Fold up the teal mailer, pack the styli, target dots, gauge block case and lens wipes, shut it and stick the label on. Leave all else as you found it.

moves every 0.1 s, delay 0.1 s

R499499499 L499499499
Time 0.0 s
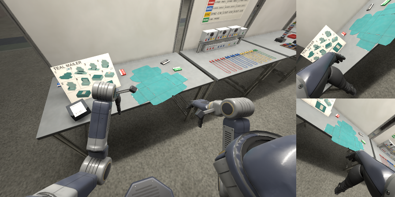C547 R556623327500600500475500597096t515488623i521606624m504606625r487607622l472604602e573630253 L454618344500600500525500403096t515512623i521394624m504394625r487393622l472396602e445623267 E485547

R502487502503496502500 L493482503504506498500
R506469507508490504500 L484455510511514495500
R506453507511486506500 L478437512516519495500
R503445504513485506500 L476433508519520497500
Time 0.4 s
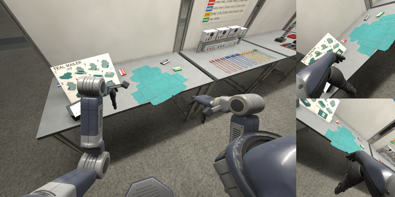C547 R558614330496600507466492594096t515488623i521606624m504606625r487607622l472604602e578627255 L450606347505599510512509401096t515512623i521394624m504394625r487393622l472396602e444621270 E485547

R498439499514483506500e534473517 L475434501520518500500
R493434494514482506500e534469519 L474436495521517504500
R491443490511484505500e526472517 L476437489522517508500
R491461488506489504500e517480513 L477437484523516510500
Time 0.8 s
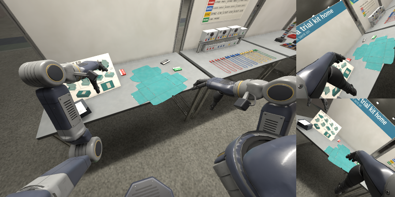C547 R556587330483596524445470578096t515488623i521606624m504606625r487607622l472604602e594615263 L439576349508592538483539409096t515512623i521394624m504394625r487393622l472396602e436612280 E485547

R494479491502494503500e509489507 L479439478523515513500
R496492495 L481442473523514516500
R498498498 L484444468523513520500
L486447463523513523500
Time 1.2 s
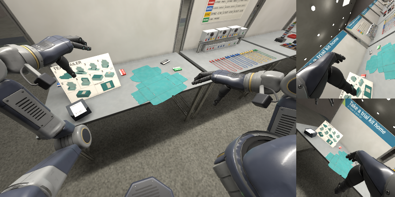C547 R554579327478594526440466572096t515488623i521606624m504606625r487607622l472604602e599609267 L431549340502575567454560434096t515512623i521394624m504394625r487393622l472396602e426602286 E485547

L490452459523512527500e457474498
L495458456522511531500e442475486
L500467455519510534500e435474475
L504476456515509535500e437470467
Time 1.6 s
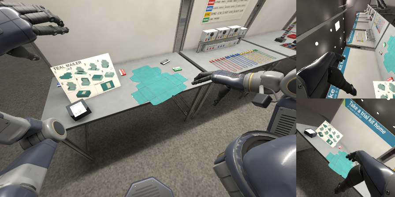C547 R554580327478594526440466573096t515488623i521606624m504606625r487607622l472604602e598609267 L427528323488545589420548465096t515512623i521394624m504394625r487393622l472396602e408590286 E485547

L510480465505507533500e446452470
L516479477491505530500e464426482
Re500499500 L514491489479500523500e475425481
L504513499472492513500e477444470
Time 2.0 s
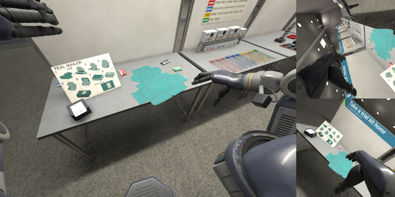C547 R554580327478594526440466573096t515488623i521606624m504606625r487607622l472604602e599609267 L432519310478537590403504475096t515512623i521394624m504394625r487393622l472396602e385568275 E485547

L489532504469486505500e479466465
L478540503469483499500e486485475
L471543500470481494500e490498482
R499499499 L467543496472479490500e488506479
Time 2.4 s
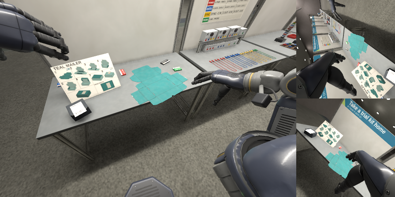C547 R554580328478594526440466573096t515488623i521606624m504606625r487607622l472604602e599609267 L425534310459571557411482458096t515512623i521394624m504394625r487393622l472396602e377550262 E485547

L466542491474476487500e485507470
L465539486477475485500e484504460
L465535481479474483500e484503451
L466531477482473481500e488509455
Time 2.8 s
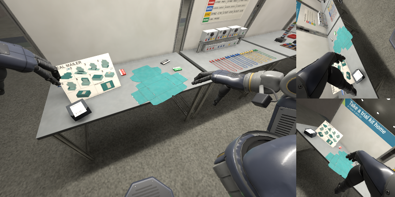C547 R554580327478594526440466573096t515488623i521606624m504606625r487607622l472604602e599609267 L410553304464593510427478436096t515512623i521394624m504394625r487393622l472396602e370552249 E485547

L470528477492475481500e491527459
L479527478508478483500
L485527478518480486500
L487526477521480487500
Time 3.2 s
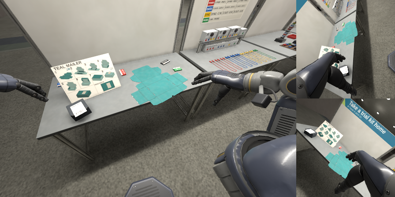C547 R554580327478594526440466573096t515488623i521606624m504606625r487607622l472604602e599609267 L400567295491600499450494414096t515512623i521394624m504394625r487393622l472396602e366564228 E485547

L488526477522480488500
L488527478522481488500
L491521483516485490500
L496510492507493495500e522527487
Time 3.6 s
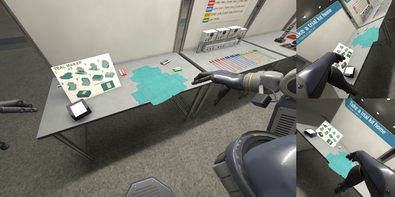C547 R554580328478594526440466573096t515488623i521606624m504606625r487607622l472604602e599609267 L395578287505595530479531407096t515512623i521394624m504394625r487393622l472396602e379598207 E485547

hold
hold
hold
hold
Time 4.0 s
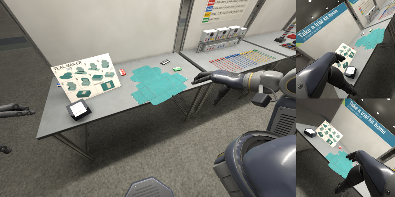C547 R554580328478594526440466573096t515488623i521606624m504606625r487607622l472604602e599609267 L394580286506594534483534408096t515512623i521394624m504394625r487393622l472396602e384605203 E485547

hold
R501499497 L501499497
L501499497
hold
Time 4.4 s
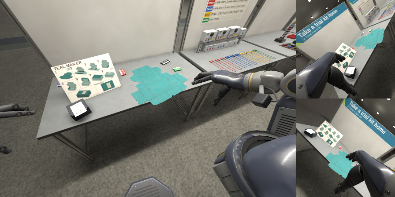C547 R554579327478594526440466573096t515488623i521606624m504606625r487607622l472604602e599609267 L394579286506594533483534408096t515512623i521394624m504394625r487393622l472396602e384605203 E485547

hold
hold
R500503498e499504500 L500503499e500504499
R501509498e499510500 L501509499e500510499
R501515499e500517500 L501516499e500517500
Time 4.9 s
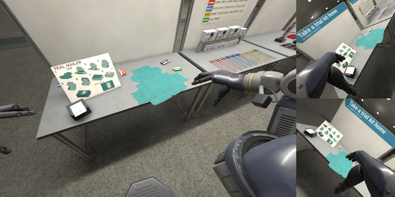C547 R554580327478594526440466573096t515488623i521606624m504606625r487607622l472604602e599608267 L394580286506594533483534408096t515512623i521394624m504394625r487393622l472396602e384604203 E485547

R500521499e499522499 L500521499e502522500
R500524499e497525498 L500524499e504525500
R500522499e498523499 L500522498e502522499
R500521498e499522499 L500521498e501521499
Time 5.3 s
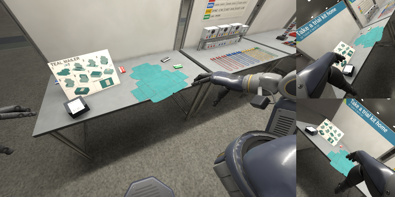C547 R554581327478594526440466573096t515488623i521606624m504606625r487607622l472604602e598609267 L394581286506594533483534408096t515512623i521394624m504394625r487393622l472396602e385605203 E485547

R500519498e501519500 L501518498e499519500
R501518499e501519500 L501518499e499519501
R501518499e500519500 L500519499e500520500
R500519499e499520500 L500519499e501520500
